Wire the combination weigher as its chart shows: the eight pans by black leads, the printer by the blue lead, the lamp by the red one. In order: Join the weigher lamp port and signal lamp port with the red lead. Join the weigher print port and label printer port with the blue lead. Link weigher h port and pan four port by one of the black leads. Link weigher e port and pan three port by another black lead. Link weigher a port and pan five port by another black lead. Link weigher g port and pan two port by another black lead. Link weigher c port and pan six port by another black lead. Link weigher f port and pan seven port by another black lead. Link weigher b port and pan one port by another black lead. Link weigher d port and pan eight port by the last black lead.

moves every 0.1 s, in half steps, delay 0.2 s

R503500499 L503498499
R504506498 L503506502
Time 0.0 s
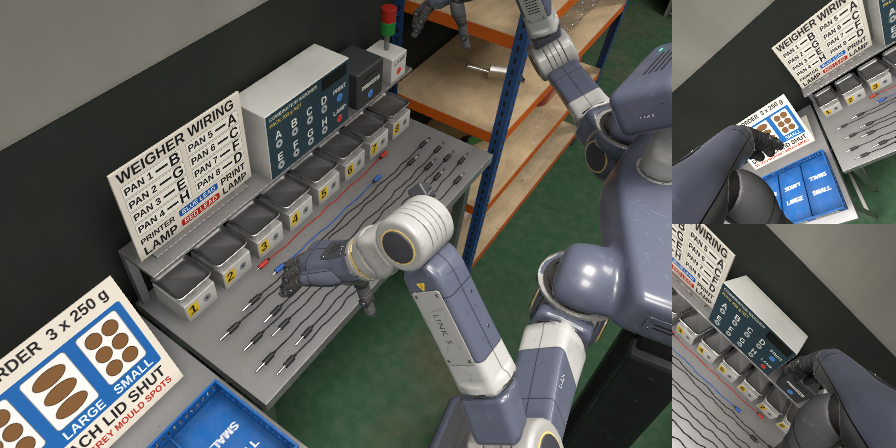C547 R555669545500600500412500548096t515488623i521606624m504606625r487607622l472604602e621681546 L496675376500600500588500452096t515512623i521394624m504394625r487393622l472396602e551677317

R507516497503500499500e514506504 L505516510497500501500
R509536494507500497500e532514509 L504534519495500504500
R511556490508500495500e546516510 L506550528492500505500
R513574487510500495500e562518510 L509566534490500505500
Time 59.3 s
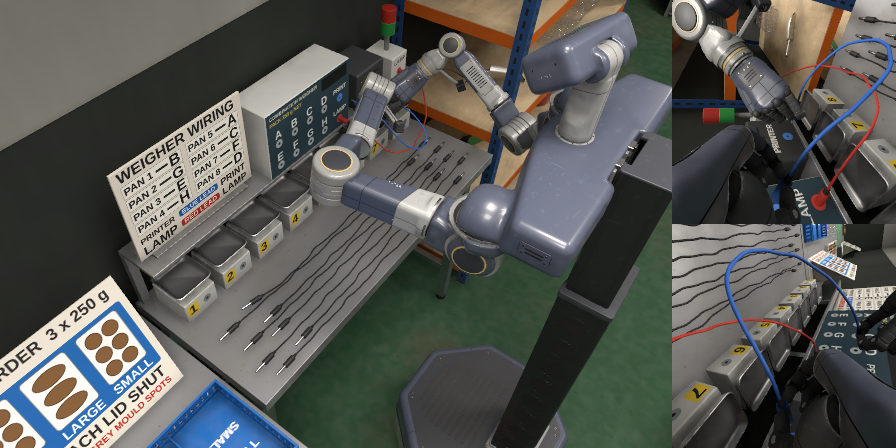C547 R535754604449575543444509418003t517533607i519558608m507545562r490543556l478542551e623752564 L513736575449575542436500423003t518466607i518442608m506455562r490457556l478458551e497694459

R487500509t502515491i503486491 L486502508t501489494i502509495
Rt501510494i501491494 L494500501t500492495i501506496
Rt501508496i501493496
hold
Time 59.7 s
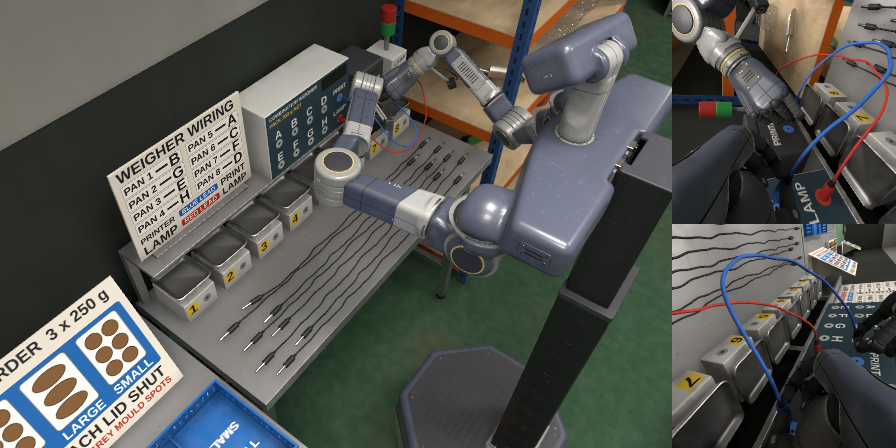C547 R530755607449575543444509417003t517533607i519558608m507545562r490543556l478542551e619749566 L509738579449575543435500424003t518466607i518442608m506455562r490457556l478458551e498698463

L499498497
hold
hold
hold
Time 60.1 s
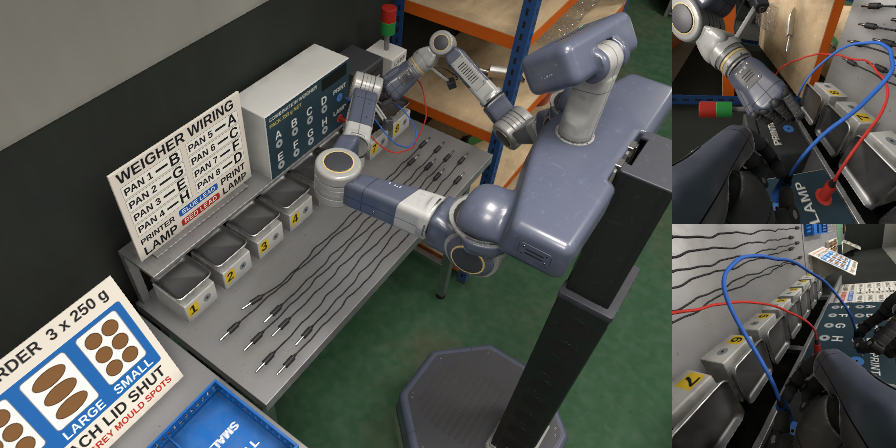C547 R531755607449575543444509417003t517533607i519558608m507545562r490543556l478542551e619749566 L509738579449574543435500424003t518466607i518442608m506455562r490457556l478458551e498698463

L501498494
R499498494 L500498493
hold
hold
L502498497
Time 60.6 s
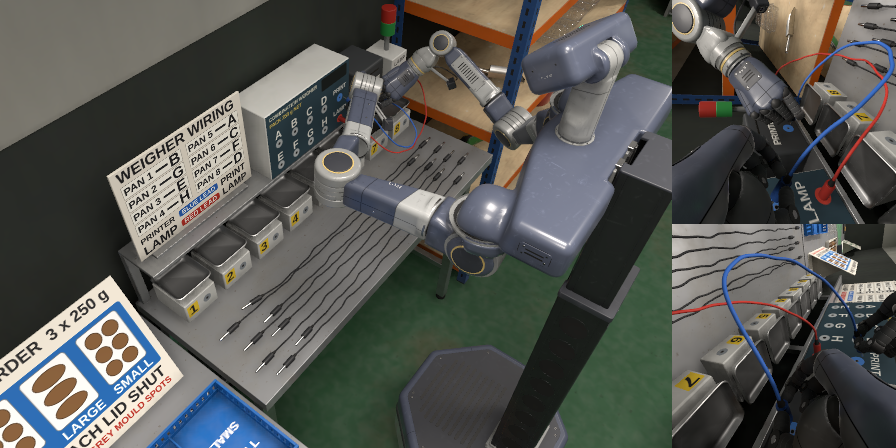C547 R530755607449575543444509418003t517533607i519558608m507545562r490543556l478542551e619749566 L508738579449574543435500424003t518466607i518442608m506455562r490457556l478458551e498698462

hold
R499496497 L499498497497500498500
R498496499498502499500 L497498498494502491500
R494496501498506499500 L496498500491504487500
R492496502499508497500 L494500501488506485500
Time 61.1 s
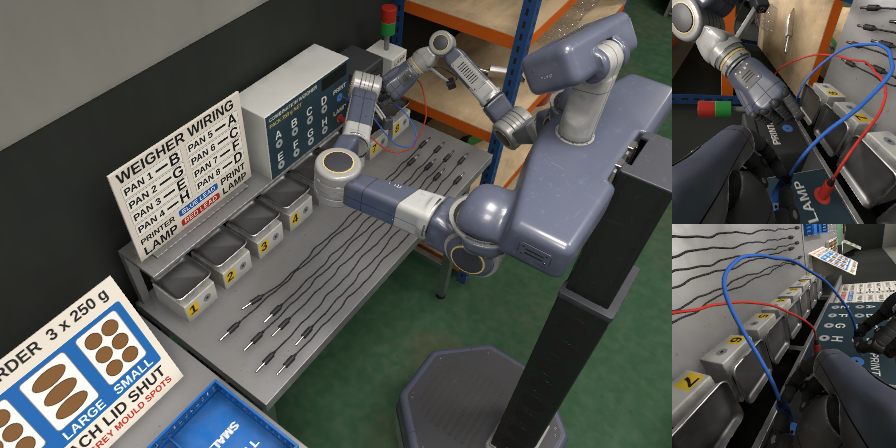C547 R530755607449575543444509418003t517533607i519558608m507545562r490543556l478542551e619749566 L508737579450576542435500424003t518466607i518442608m506455562r490457556l478458551e498698463

R492496502499506497500 L493500503490506486500
R493496503 L493500503495502492500
R493496503500502500500 L493498500500500500500
R493496503 L493494500506500509500e499494494
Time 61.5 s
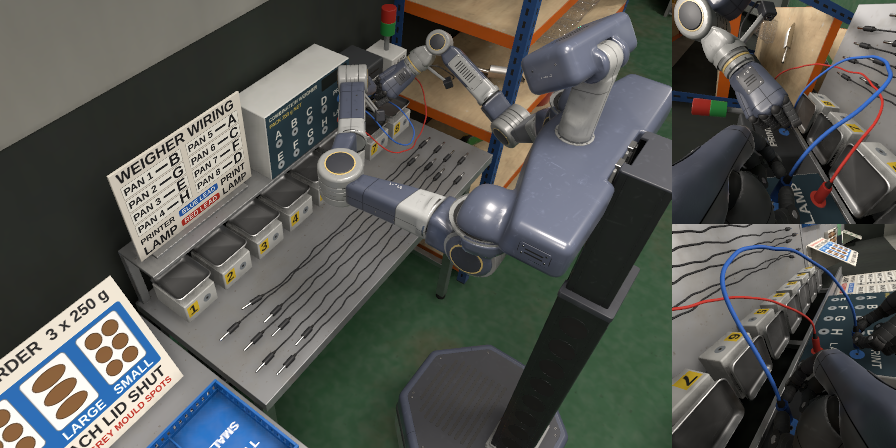C547 R529755608452576544441509420003t517533607i519558608m507545562r490543556l478542551e617748566 L507738580460583538432501426003t518466607i518442608m506455562r490457556l478458551e500701466

R494498501e497492505 L496494500511500512500
R496498500 L497492498511500512500
L497494498508500510500t500490495i502509496
Lt500489494i502510495
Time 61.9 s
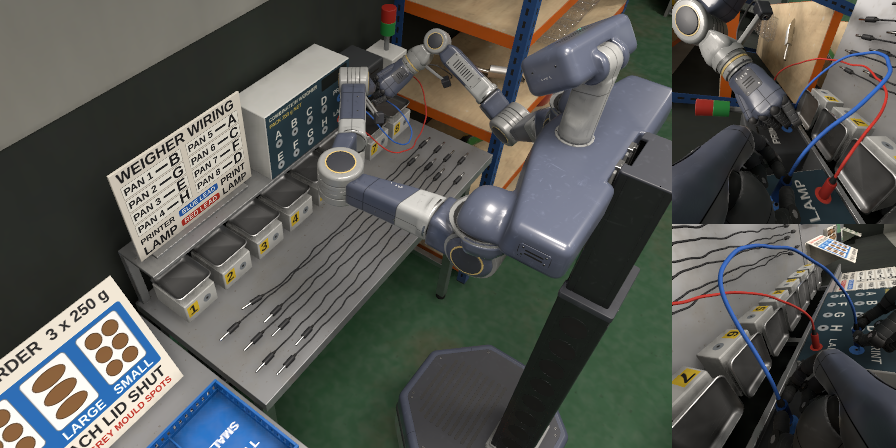C547 R527754609453576544440509420003t518533607i519558608m507545562r490543556l478542551e616747567 L506737581455579542432500426003t518466607i518442608m506455562r490457556l478458551e500700465

Lt500487493i502511494
R498498499t501509495i501491495 Lt500486493i502513493
Rt501511494i501490494 Lt501484491i503514492
Rt501513493i502489493 Li503515491
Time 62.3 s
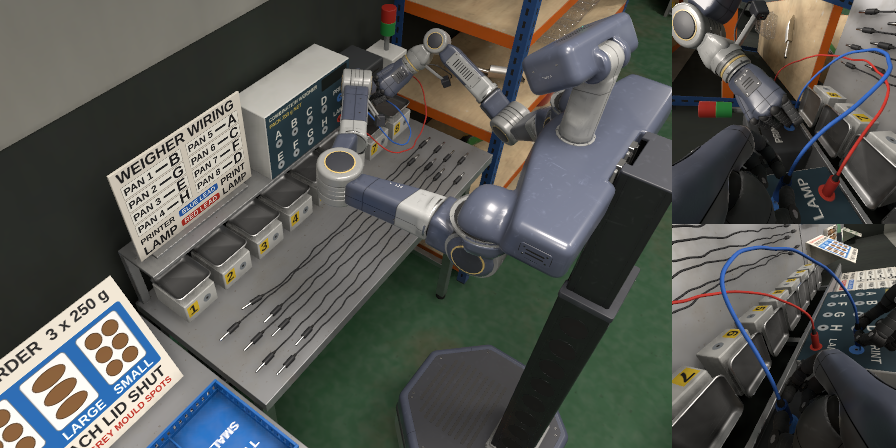C547 R527754610453576544440509420003t518533607i519558608m507545562r490543556l478542551e617747567 L506737581453577544432500427003t518466607i518442608m506455562r490457556l478458551e499699464

Rt501511494i502490494
Rt501513493i502489493
Rt501514492i502487492
Rt501516491i503486491
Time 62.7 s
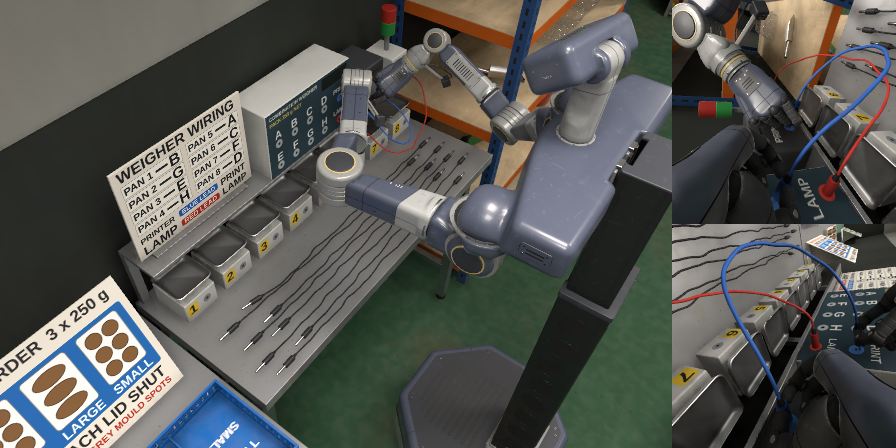C547 R527754610453576544440509420003t518533607i518558608m507545562r490543556l478542551e616746567 L506737581453577544432500427003t519466607i519442608m506455562r490457556l478458551e499699464

hold
hold
Ri502485491
hold
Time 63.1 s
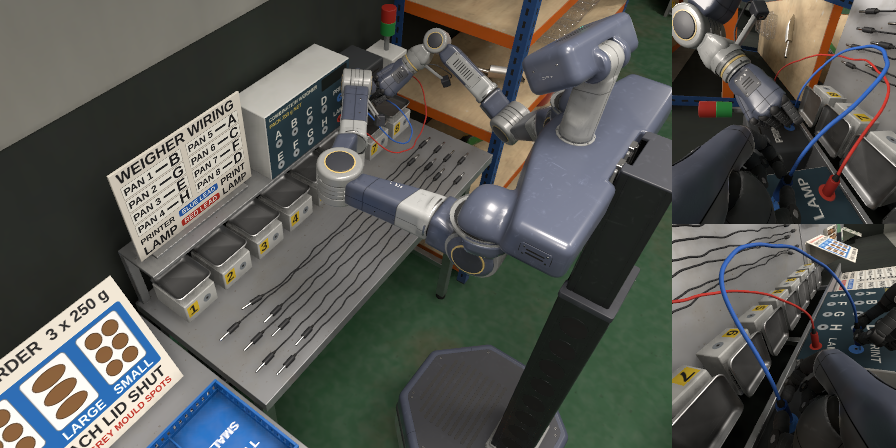C547 R527754610453576544440509421003t518533607i519558608m507545562r490543556l478542551e616746568 L506737581453576544432500426003t519466607i519442608m506455562r490457556l478458551e499699464

hold
L500500496
L503500492
L508500491t500486492i502512493
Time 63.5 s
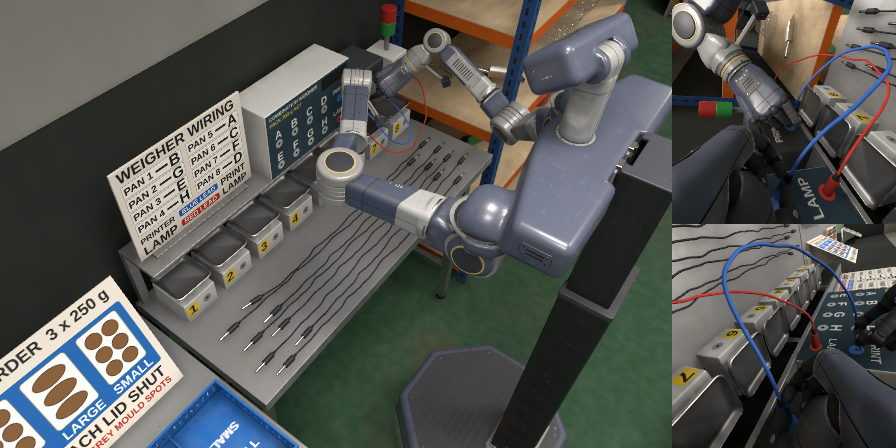C547 R527754609453576544440509420003t518533607i518557608m507545562r490543556l478542551e616746567 L506737581453576544432500426003t519466607i519442608m506455562r490457556l478458551e499699464

L512500489t499491495i501508496
L512498489t499493496i498507496
L507498493t501494497
hold
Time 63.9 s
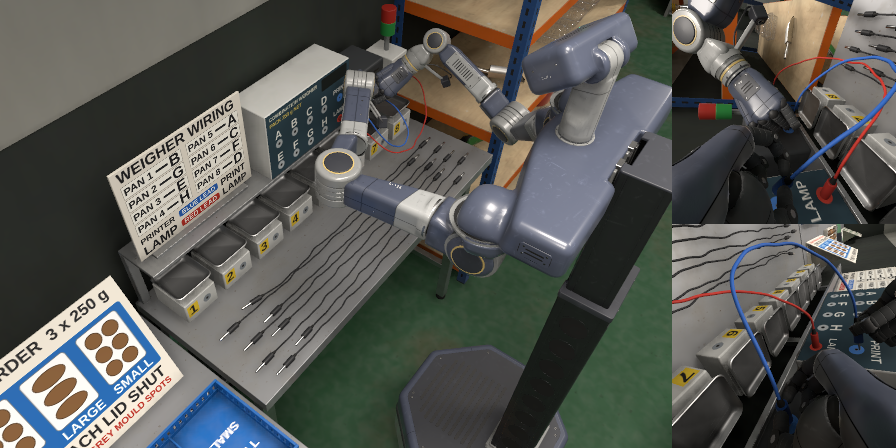C547 R527754610453576544440509420003t518533607i518557608m507545562r490543556l478542551e616746567 L508737579453576544432500426001t516465606i523442608m506455562r490457556l478458551e498699463

hold
L499502497496496495500
L499506497492492490500
L497506501490492489500
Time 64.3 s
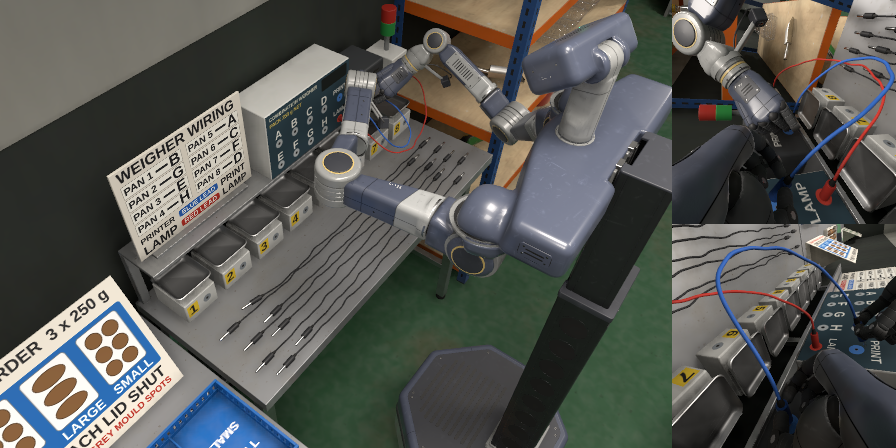C547 R527754610453576544440509420003t518533607i518557608m507545562r490543556l478542551e616746567 L508737579453577543433500426003t516466607i518442608m506455562r490457556l478458551e498698463

L494508501490492489500
L493506503494494491500
L492500505
L493496503502498501500
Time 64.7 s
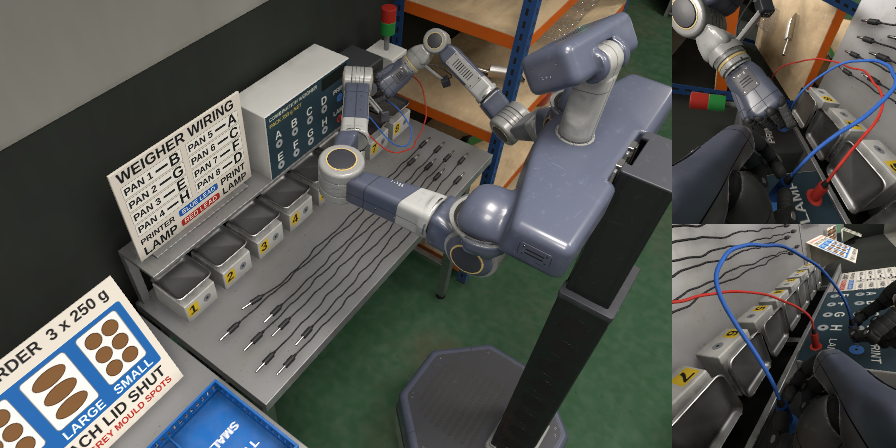C547 R527754610453576544440509420003t518533607i518557608m507545562r490543556l478542551e616746567 L507739579457583535437500422003t516466606i518442608m506455562r490457556l478458551e500699466

L496494500504500505500
L497492498508500510500
L499490497509500513500
L498490496508500510500
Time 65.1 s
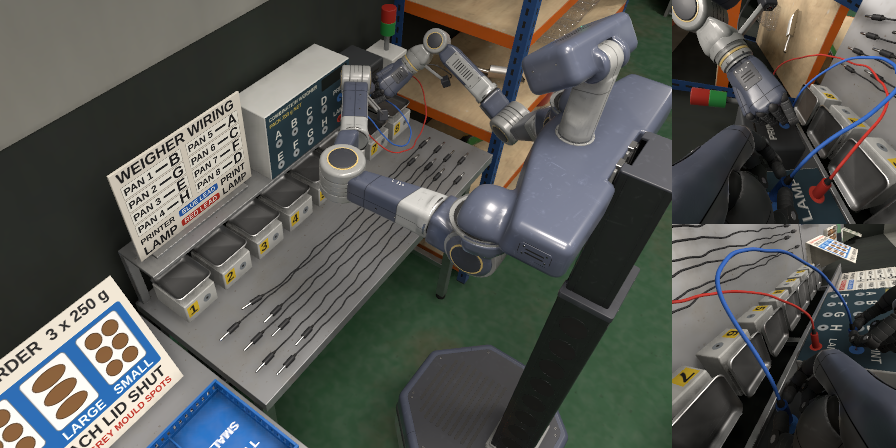C547 R527754610453576544440509420003t518533607i518557608m507545562r490543556l478542551e616747567 L506739580455582535438500422003t516466607i518442608m506455562r490457556l478458551e501699467

L497492498507500507500
hold
hold
hold
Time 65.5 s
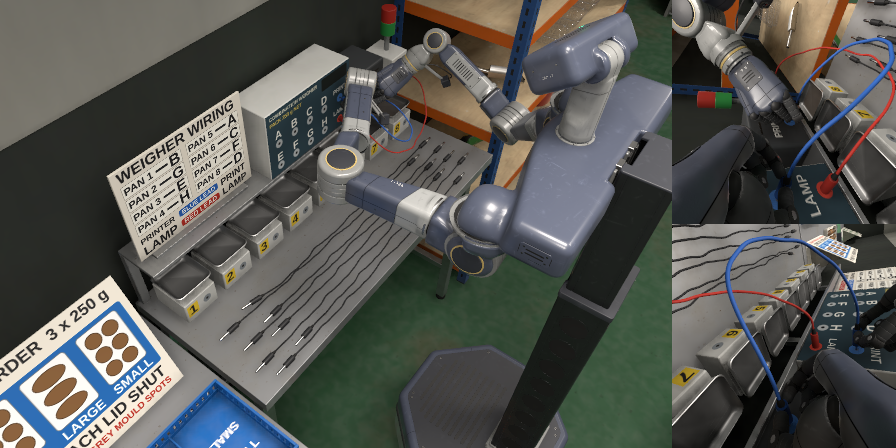C547 R527754610453576544440509420003t518533607i518557608m507545562r490543556l478542551e616746567 L505737581450577540438500422003t517466606i518442608m506455562r490457556l478458551e499698465

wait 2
R496496500 L497498498
R493496503 L493498500
R494498506 L492500502
R494498506 L492500502t501491496i501507496
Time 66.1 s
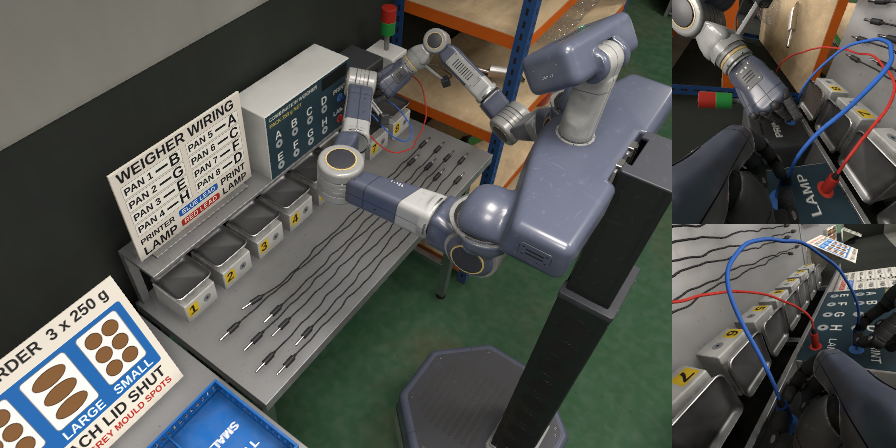C547 R527754610453576544440509420003t518533607i518557608m507545562r490543556l478542551e616746568 L505737581450577540438500422002t517466606i518443608m506455562r490457556l478458551e499698465

R492500505 L491502504t501490495i502508495
R491502506 L491504504t501488494i502510495
R490500505 L492502505t501487493i502511494
R490500505 L491502506t501485492i502512493
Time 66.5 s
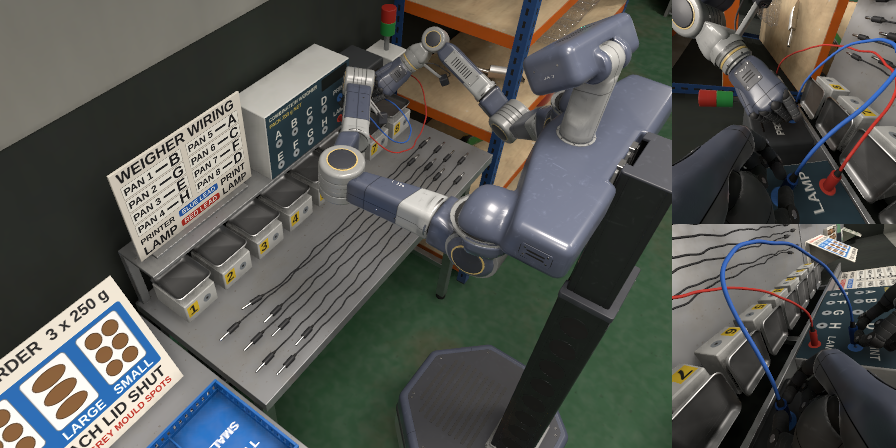C547 R526754610453576544440509420003t519533607i518557608m507545562r490543556l478542551e615745568 L504737581450577540438500422002t518466606i519443607m506455562r490457556l478458551e500699465

R493500507 L492502502t502487493i502510495
R497498505 Lt501493497i501506498
R500498500 L501500494t500502503i499499504m500502512r500502510l501503509
R503500495t498513493i502489493 L506500494t500507503i498491503m500501509r500502508l501502506
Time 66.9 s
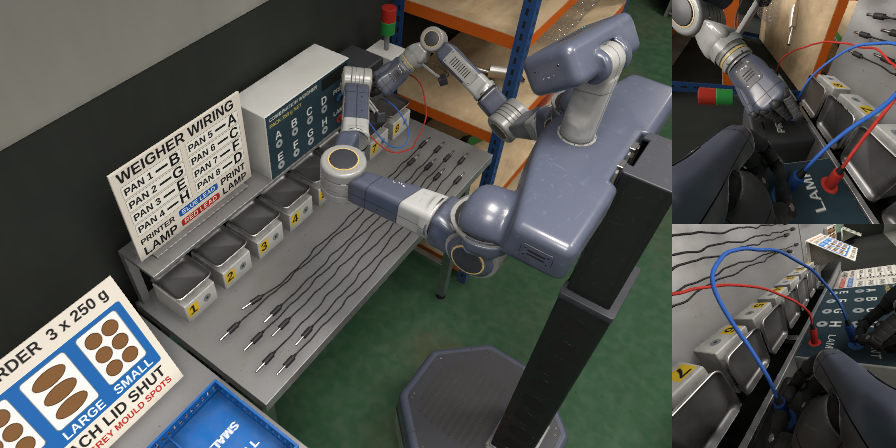C547 R525754611453576544440509420003t520533607i518557608m507545562r490543556l478542551e615745568 L503737582450577540438500422000t518459603i520448604m506455562r490457556l478458551e500699466

Rt500504498i501496498 L506500494t500511502i498487502m500501507
Rt500499500i500501500 Li498487501m500500502r500500502l500500502
Rt501497501i500502500 Lt500506500i499494500m500500502r500500502l500501503
Rt501496501i500504500 Lt500502500i500499500m500500502
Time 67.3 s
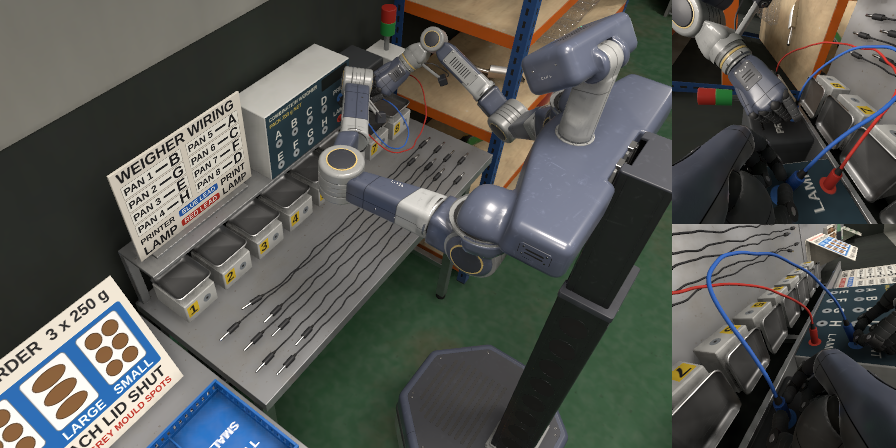C547 R525754611452576544440509421003t519533607i518557608m507545562r490543556l478542551e615745568 L503737582450577540438500422001t518465606i518441608m506456571r490459564l479460557e500699466

Rt500495500i499504500 Lm500500502
Rt499498499i499505500m500499503r500499502l500499501 Lr500500501
Rt498500499m500499507r500500504l501498505
R502498497502500501500m500498507r500499503l500499504 L502498497
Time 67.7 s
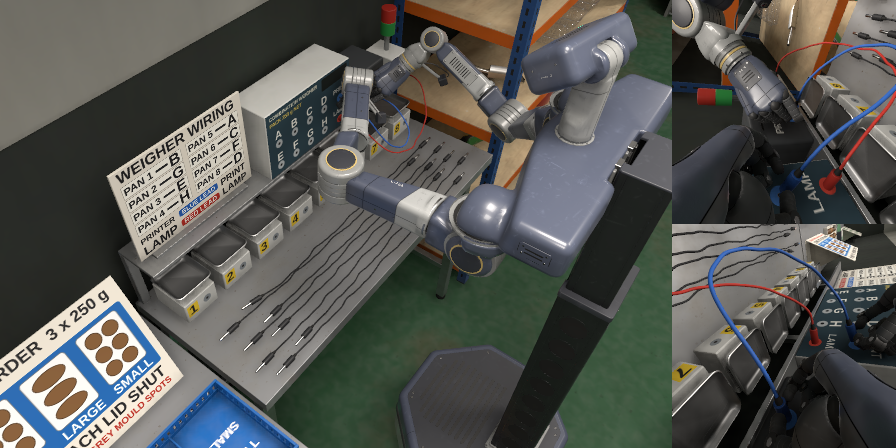C547 R525754611453576544440509420009t520529607i518561608m507545562r490543556l478542551e615745568 L504737582450577540438500422009t518470606i518435608m506457574r490459565l479461560e500699466

R508500491504500505500t499501500m500499507r500498506l501498504 L507500493502500504500e499488497
R515502488506502506500m500500505r500498505l500499504 L510502488506498509500e495486490
R518500486507502507500r500499505l501499504 L512502484508498510500
R516500486506502509500m499501502r500500502 L514504485506500509500
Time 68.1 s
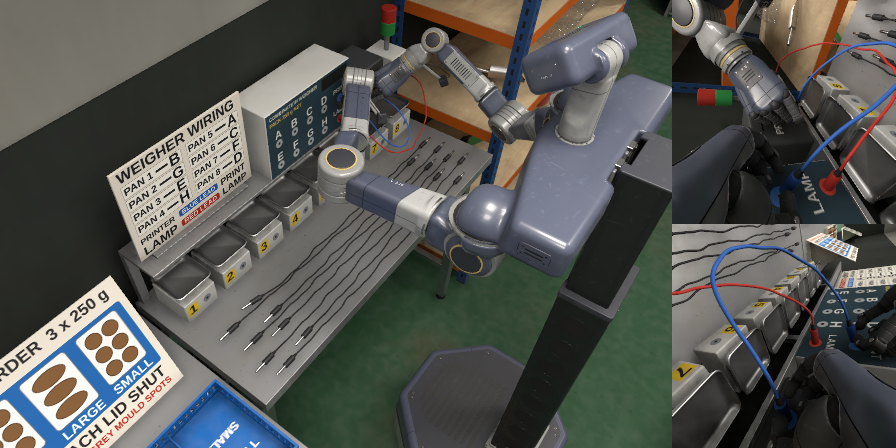C547 R526755611451575545440509421010t518529606i517564608m507543570r490541560l478540555e616747567 L504737582449576540438500422009t518471606i518436608m506457574r490459566l479461560e500698465

R508500491r500500502 L508502491504500505500
R502500497502500501500m500500501l500500501
hold
hold
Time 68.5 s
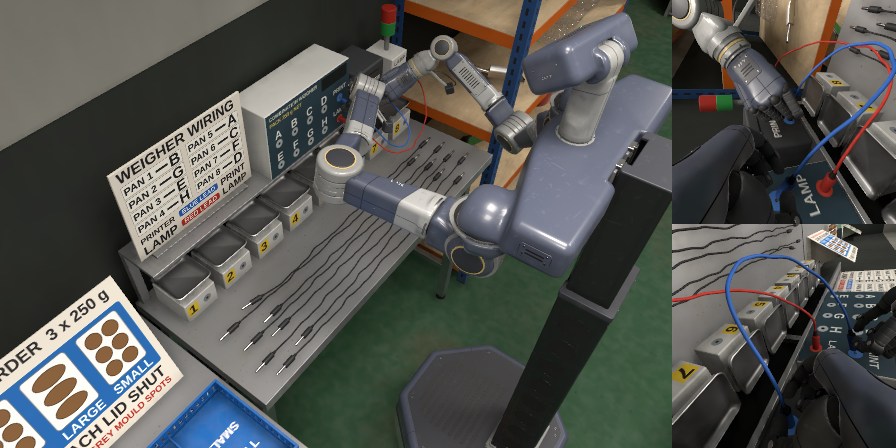C547 R529755609448570549438509422010t518529607i517565608m506543574r490540565l479539559e620752564 L506738580444571543439500421009t518471606i518436608m506457574r490459566l479461560e498696463

hold
hold
R502496497
R502494497t500504500i501495500 L500500496t500496500i500504500
Rt500505500i501494500 Lt500495500i501505500
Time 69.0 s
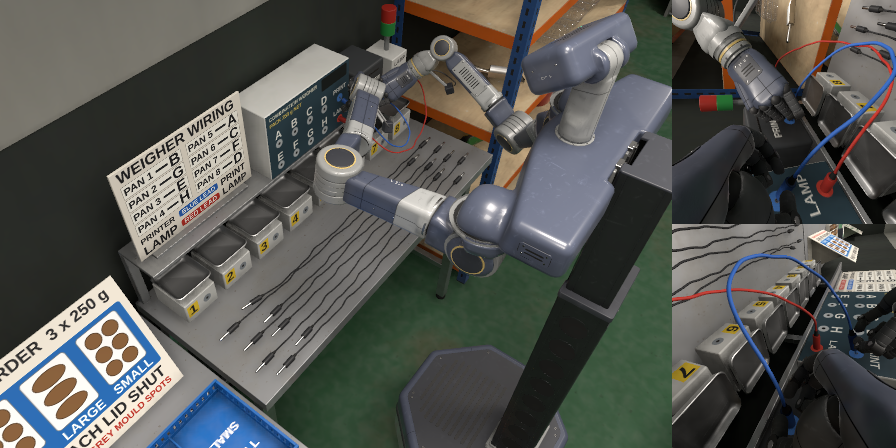C547 R529755609448570549438510422010t518529607i517565608m507543574r490540566l478539560e620752564 L506738580444571543439500421009t518471606i518436608m506457574r490459566l479461560e498696463

Li501505500
Ri500496500 L500498496i501505500
Lt500499500
Rt499502500 Lt500499500i500502500
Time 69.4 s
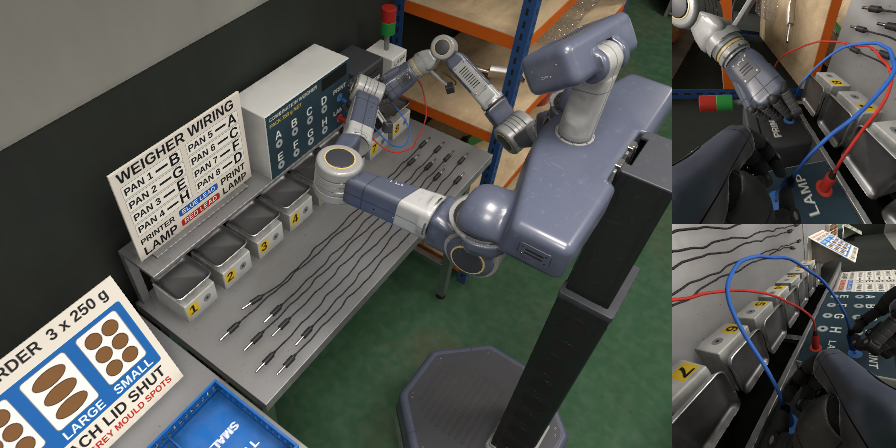C547 R529755609449570549438510422003t518534607i518559608m507543574r490540566l478539560e620752564 L506738580444571543438500421002t518466607i519441608m506457574r490459566l479461560e498696463

Rt499503500 Lt500498500
Rt500499499i501498499 Lt500500499i500502499
Rt501503497i501494496m500500498r500500498l501501498 Lt501496497i501506497m500500498r500500498l500499498
Rt500500499i500498499m499500500r500500499l501500500 Lt500500499i500501499m499500500r500501500l501500500
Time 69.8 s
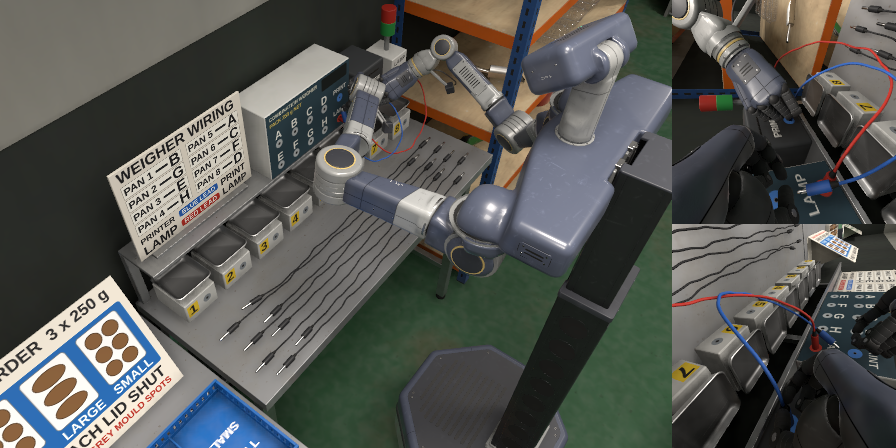C547 R529755609448570549438510422000t517536607i518557608m507543574r490540566l478539560e620752564 L506738580444571543438500421000t518464607i519443608m506457574r490459566l479461560e498696462

Rt501504498i501495498m500500498r500500498l500500499 L499498497t500495498i500503498m500500498r500500498l500500498
R497498501t501508497i502493496m500500497r500500497l500500497 L496498500t499500502i499497502m500500501r500500501l500500501
R492498505l501500497 L491498504
R489498507t500507497m500500497r500500497l501501497 L489498507
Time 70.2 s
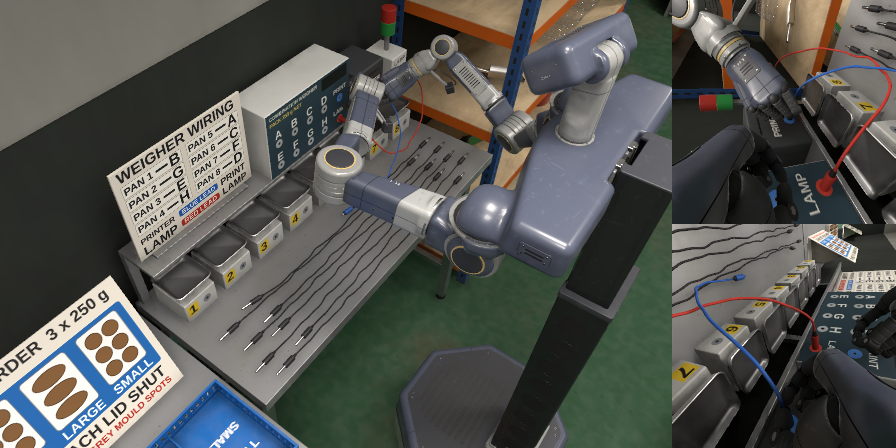C547 R529755609448570549438510422000t518536605i519555607m506543573r490540565l479539558e620752564 L506738580444571543439500421000t518462605i519447606m506457573r490460565l479461559e498696463

R485498509t500506497i500494497m500500497r500500497l501501498 L487500506
R486500510m500500497l500500498 L489500503i500499500
R489500510t499506498m500500497r500501497l500500498 L491500499
R489498507m500500497l500500498 L494500501
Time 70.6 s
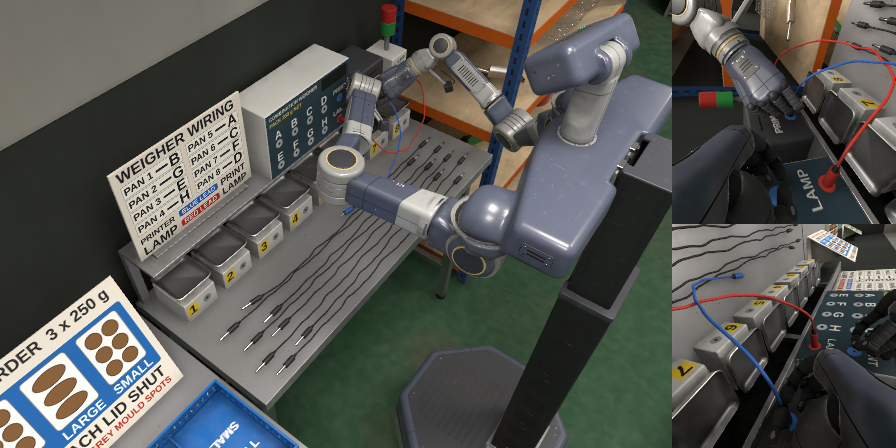C547 R528754610449571549439509422000t519536605i520556607m506543568r490540561l479540555e619750565 L504738581444571543438500421000t517462607i519444608m506457574r490460566l478461560e499698464

hold
R490500505t499507497m500501497r500501498l500501498 L502500501
R488502504i500493498 L500502500
R490502505
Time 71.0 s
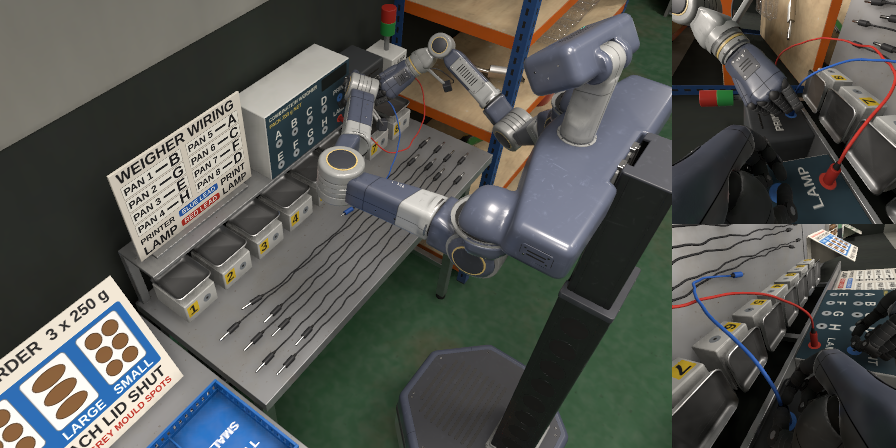C547 R528754610449571549439509422000t520536605i520555606m506543565r490541558l479540552e618750565 L503738581444571543438500421000t517463607i519443608m506457574r490460566l478461560e499698464

R491502506t499508497m500501499r499501499l500501499 L495502497
R492502509
R492500509 L496498495
hold
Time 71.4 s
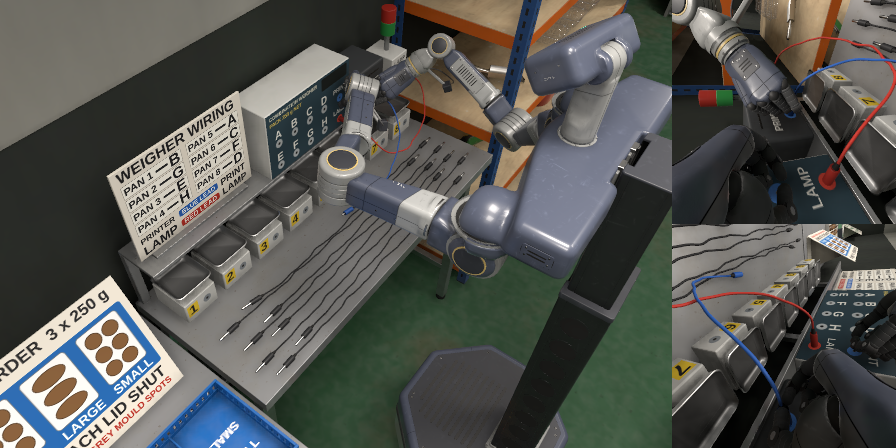C547 R527754610448570549439510422000t519536605i519555606m506545563r490542556l478541551e618750565 L503738581444571543439500421000t517463607i519443608m506457574r490460566l478461560e499698464

R492500509 L498500499
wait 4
L497502501
L496502502
hold
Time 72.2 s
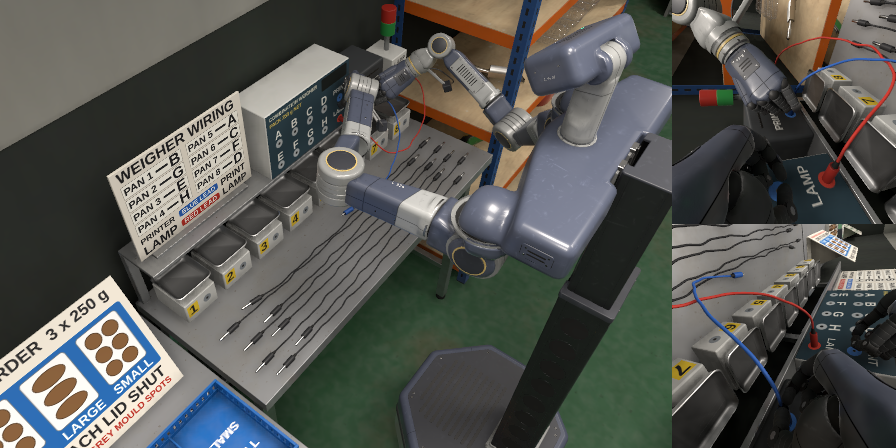C547 R527754610449571549439509422000t519536605i519555606m506545563r489542556l478542551e618750565 L503738581444571543439500421000t517463607i519443608m506457574r490460566l478461560e499698464

hold
R497500505 L503502499t500503500i499497500
R501502503 L506502499t500508501i499492500
R506502499 L507500497i499493500
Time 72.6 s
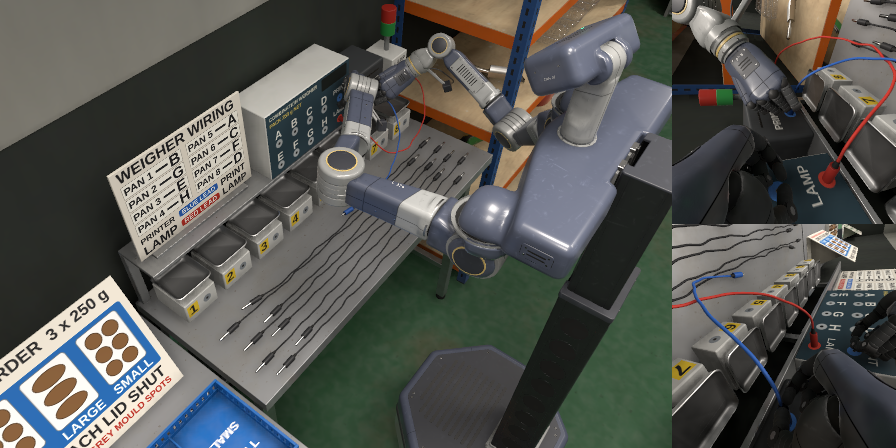C547 R527754610448571549439509422000t519536605i519555606m506545563r489542556l478542551e618750565 L503738581444571543438500421000t517463607i519443608m506457574r490460566l478461560e499698464

R508502495t500505498i501495498 L508500495
R506502494t500501499i500498499 Lt501501499
R505502496t501498500i500500499 Lt500500499
Rt501497500i500502499 Lt500500499
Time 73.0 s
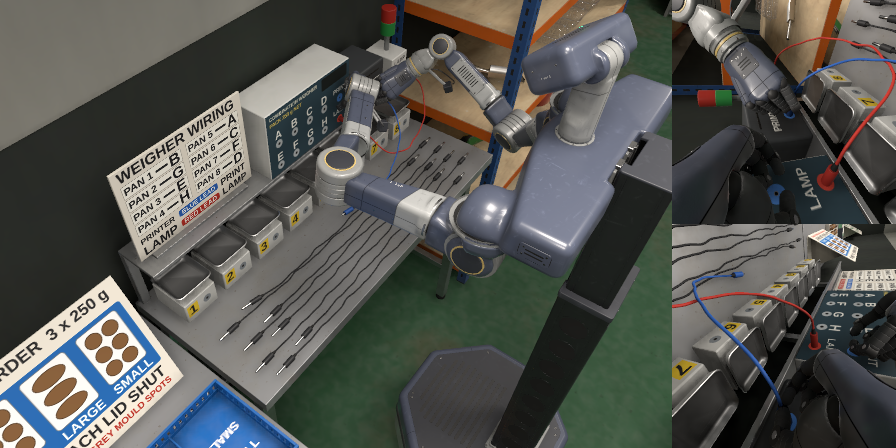C547 R528754610448570549438510422000t518537606i519556608m506545563r489542556l478542551e619751565 L503739581444571543439500421008t517470608i518436608m506457574r490460566l478461560e499698464

Rt501495501i500504499
Rt501494502i500505500
Rt500496500i499506500m500499505r500499502l500499504
Rt499498500i499504501m500498507r500498506l500499503
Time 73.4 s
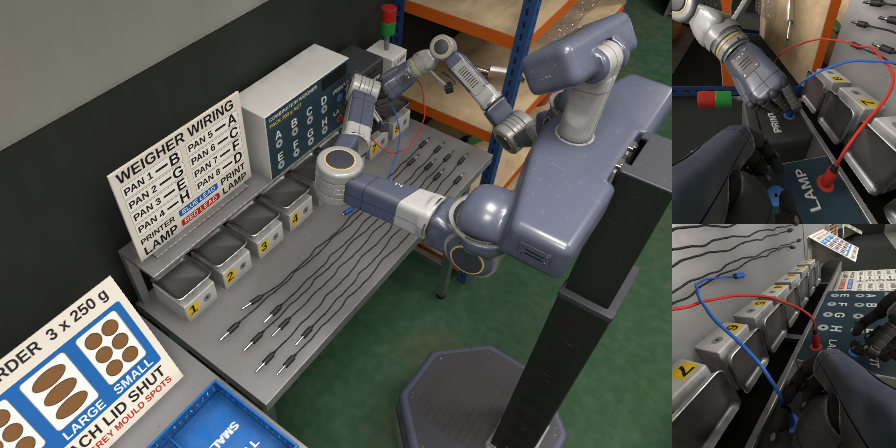C547 R529755609449570549438510422003t519534606i519557607m506545563r489542556l478542551e619751564 L504739581444571543438500421008t517470606i518436608m506457574r490460566l478461560e499698464

Ri499503501m500499508r500500505l501498506
Rm500500506r500499503l500500503
R500496496m500500504r500500502l500501503 L502496497
R503490495r500500502l500500502 L504490493e502488501
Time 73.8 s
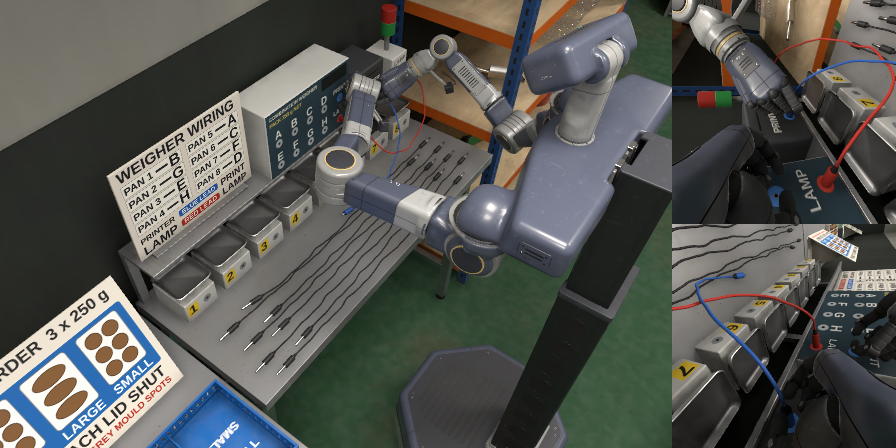C547 R529755609449570549438510422008t518530606i518563608m506543569r490541561l478540554e619751564 L504738581444571543438500421009t517470606i518436608m506457574r490460566l478461560e499698464

R505482492m500500502r500500502 L509482489e499486497
R515472488r500500502 L515472479e496482491
R524464484r500500502l501500501 L521466471
R536458480l501500501 L525462459
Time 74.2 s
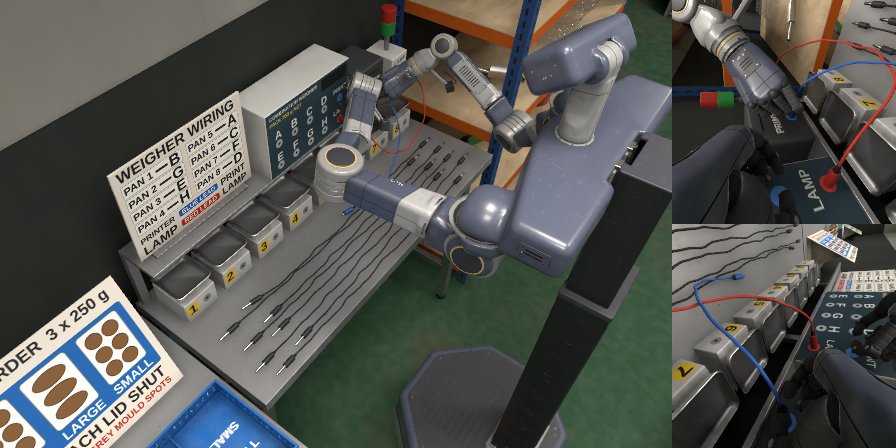C547 R529753609449570549438510422009t518530606i518564608m506543573r490541563l478540558e620751565 L505737581444571543439500421009t517470606i518436608m506457574r490460566l478461560e499696463

R546456479r500500501 L527460453
R541464483r500499501l500499501 L522466457
R529476488 L515474469
R513486494 L508486484
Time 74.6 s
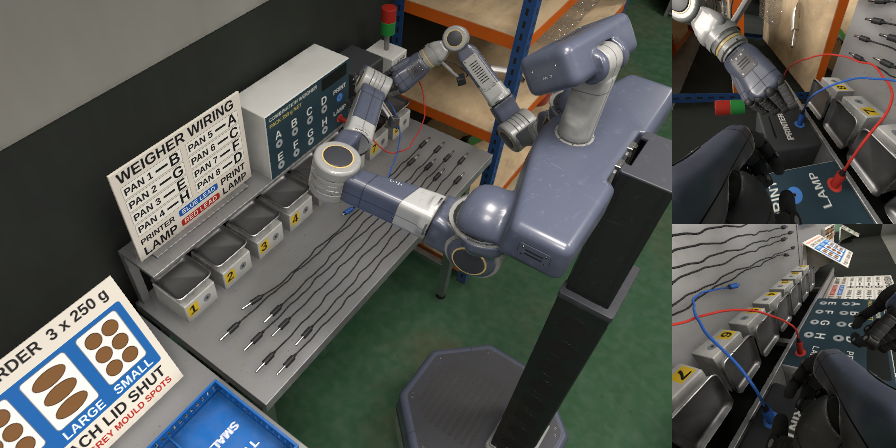C547 R537745605448570549438510422009t518530606i518564608m506543574r490541565l479540559e623751565 L510729573444571544438500421009t517470606i518436608m506457574r490460566l478461560e496690457

hold
hold
Rl501500500
hold
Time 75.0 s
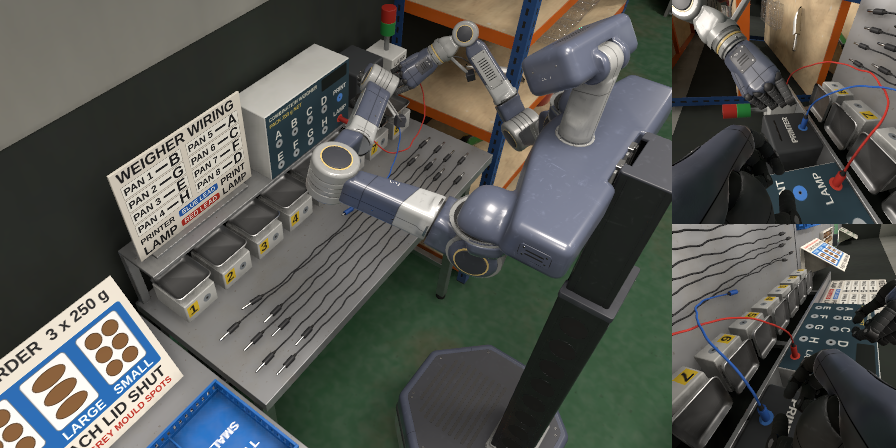C547 R541741604448570549438510422009t518530606i518564608m506543574r490540566l478539560e624751566 L512725569444571543438500421009t517470606i518436608m506457574r490460566l478461560e496688455

hold
R502498497 L501498494
L503496492
hold
hold
